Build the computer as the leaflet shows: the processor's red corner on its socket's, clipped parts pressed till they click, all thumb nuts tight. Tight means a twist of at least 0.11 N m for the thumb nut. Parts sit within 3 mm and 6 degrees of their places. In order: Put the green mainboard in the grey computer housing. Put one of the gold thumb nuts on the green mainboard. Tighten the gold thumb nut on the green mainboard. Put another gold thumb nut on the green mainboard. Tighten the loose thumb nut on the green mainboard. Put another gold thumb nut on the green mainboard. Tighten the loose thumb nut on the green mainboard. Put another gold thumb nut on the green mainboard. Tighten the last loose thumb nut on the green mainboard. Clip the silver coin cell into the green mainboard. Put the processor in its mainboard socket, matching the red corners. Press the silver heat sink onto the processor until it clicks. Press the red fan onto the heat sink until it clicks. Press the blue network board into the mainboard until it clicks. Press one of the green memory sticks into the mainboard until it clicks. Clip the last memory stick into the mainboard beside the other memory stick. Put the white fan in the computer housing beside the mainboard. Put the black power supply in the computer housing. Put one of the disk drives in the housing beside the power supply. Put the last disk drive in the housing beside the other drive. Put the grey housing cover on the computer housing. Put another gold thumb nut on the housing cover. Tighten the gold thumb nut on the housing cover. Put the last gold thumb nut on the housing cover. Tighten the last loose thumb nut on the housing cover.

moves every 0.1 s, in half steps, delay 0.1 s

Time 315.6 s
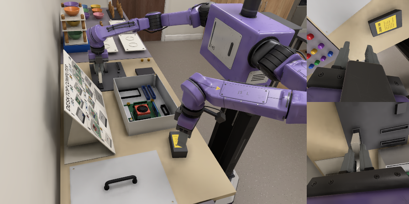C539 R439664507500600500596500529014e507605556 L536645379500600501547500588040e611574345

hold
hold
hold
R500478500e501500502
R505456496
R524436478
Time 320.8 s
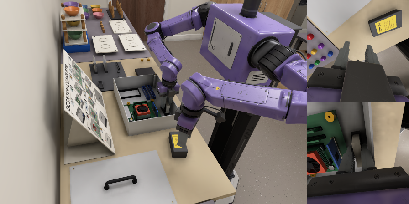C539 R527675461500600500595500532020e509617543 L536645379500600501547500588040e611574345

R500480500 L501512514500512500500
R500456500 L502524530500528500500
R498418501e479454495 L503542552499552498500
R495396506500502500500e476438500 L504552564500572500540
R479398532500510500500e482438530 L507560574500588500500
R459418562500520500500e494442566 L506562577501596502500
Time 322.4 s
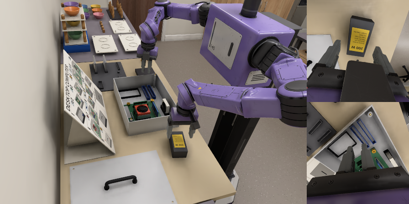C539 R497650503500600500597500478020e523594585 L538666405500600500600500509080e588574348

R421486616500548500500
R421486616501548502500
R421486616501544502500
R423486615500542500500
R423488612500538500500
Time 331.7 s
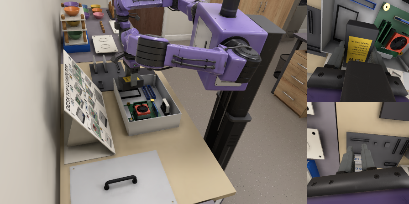C539 R464645567499600500555500416020e541588601 L482658484501600499539499408058e503578407

L487584547501520502500e500566554
L494572522e501556529
L498544504
hold
hold
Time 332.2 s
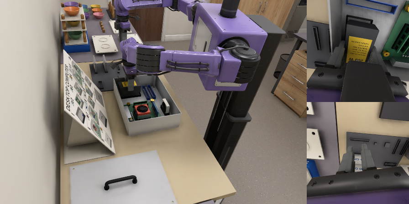C539 R464645567499600500555500416020e541588601 L480671490500600500531500405058e503588415

hold
hold
L498500504
L499504508
L499506508
L499508506
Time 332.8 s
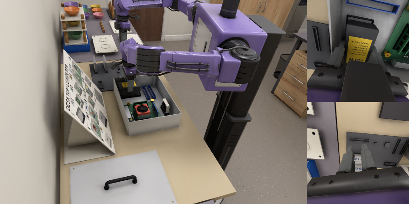C539 R464645567499600500555500416020e541588601 L480672491500600500531500405058e503589416

L500514503
L500522500
L502528499
L502526499
L502518499
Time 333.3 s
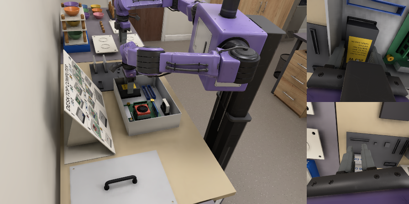C539 R464645567499600500555500416020e541588601 L480677492500600500531500405058e503591417

hold
hold
hold
L500502500500500500514
L500502500500500500504
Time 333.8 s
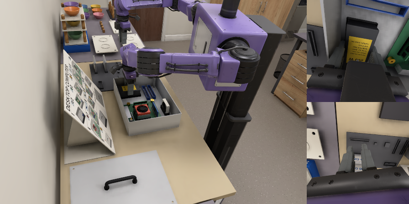C539 R464645567499600500555500416020e541588601 L480678491500600500531500405071e503591417

L498502504
hold
hold
hold
hold
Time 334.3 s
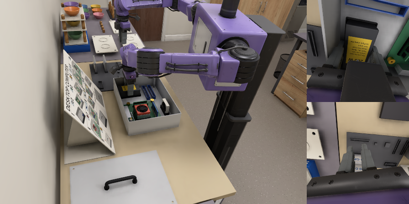C539 R464645567499600500555500416020e541588601 L480678491500600500531500405062e503592417

hold
hold
R487506492500486500500 L502476499
R474512484500470500500 L502450499e497474490
R455520476500446500500 L502412499e495454484
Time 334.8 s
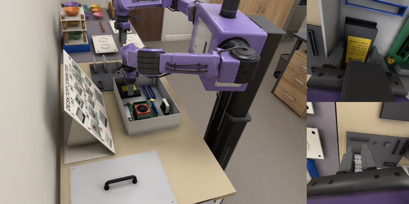C539 R462645566499600500560500420020e539589600 L480675491500600500531500405062e503590417

R447524472500426500510 L501390494500498500500e496440478
R442526468501412502500 L499386468500488500500e498426457
R441526469501404502500 L501400437500474500478e503424429
R439526467501402502500 L502430400499458498500e508434403
R441526466501400502500 L502458373499446498500e515448385
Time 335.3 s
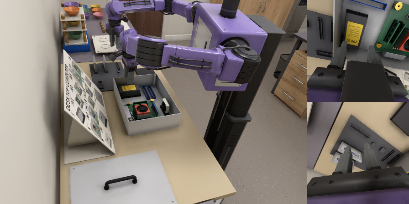C539 R451651560500600500594500466030e528593594 L480655484499600500542501409040e503577406

R440526465501404502500 L501478358499436498500e526456375
R441526466501410502500 L501486351499430498500e534462377
R447524472501428502500 L502488353499424498500e544464379
R456518477500446503500 L504488352500420497500e553466382
R472512486500468503500 L504490352499416498500e561470387
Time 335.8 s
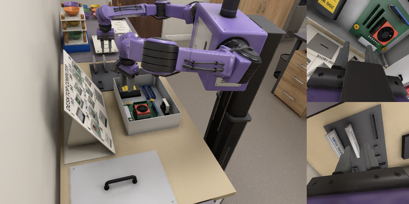C539 R440656554500600500597500524030e517598585 L480651455499600500579501439040e510569381

L504488352499414498500e569474391
L504488352499412498500e575480399
L504488352499412498500e581484404
R500498500500500500500 L504490352499412498500e584490412
L504490352499414498500e589496415
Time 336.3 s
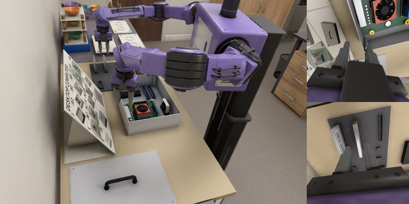C539 R438657553499600500595501530030e516599584 L480649425499600500600501495040e526565360

L504490352499416498500e591502424
R500500500 L504488352500418500500e594512429
L504488352500422500500
L502488353500426500500
L503490354499432498500
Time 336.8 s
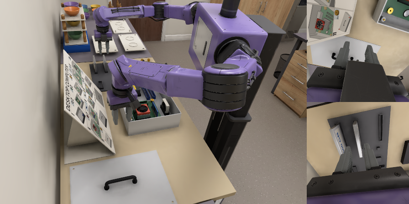C539 R438657553499600500595501530030e516599584 L481646395499600500587501549040e545567346

L502492363499440498500
L503494384499454498500
L501494413499468498500
L501496447499482498500
L501498474
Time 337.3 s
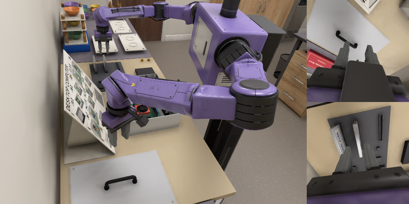C539 R438657553499600500595501530030e516599584 L481644373499600500568500573040e556571340

hold
hold
hold
R500524500
R501548502
R501566502
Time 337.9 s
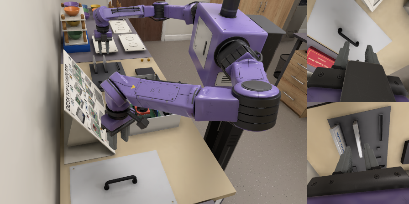C539 R438658553499600500595501530030e516600584 L481645372500600500567500574040e557571340

R500566500
R500556500
R500544500e500520493
R501526502
L500500500
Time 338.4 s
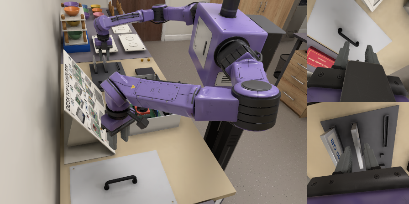C539 R438670553500600500595500530030e516604582 L481645372500600500567500574040e557571340

hold
hold
hold
R499500498500500500470
hold
hold
